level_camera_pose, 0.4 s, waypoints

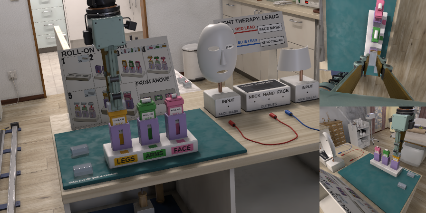R -161 411 1244, 1 100 0, 27 0 -96, 26. Camera 609, -3 33 94, 100 8 0
R460603561501600500527500404026

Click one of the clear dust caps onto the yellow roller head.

R460603561501600501527500404043
